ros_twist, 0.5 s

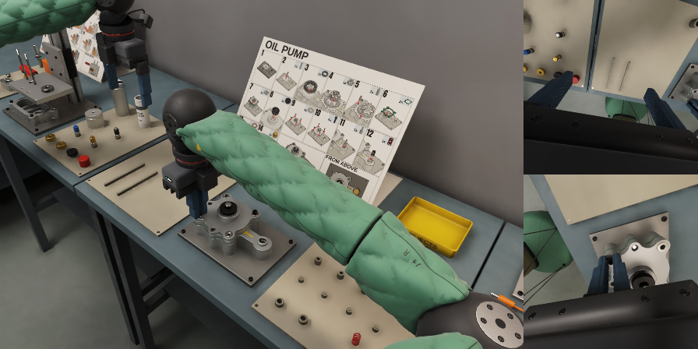R 627 76 852, 0 0 -100, 100 -5 0, 9. L 698 361 983, -1 0 -100, 0 -100 0, 110. Base. Camera 251 -380 1388, 62 50 -61, 64 -77 3

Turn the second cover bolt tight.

right_twist: {linear: {x: 0.000, y: 0.000, z: 0.002}, angular: {x: 0.00, y: 0.00, z: -0.03}}
right_gripper: {position: 0.000}
left_twist: {linear: {x: 0.000, y: 0.000, z: 0.000}, angular: {x: 0.00, y: 0.00, z: 0.00}}
left_gripper: {position: 0.110}
cmd_vel: {linear: {x: 0.000, y: 0.000}, angular: {z: 0.000}}
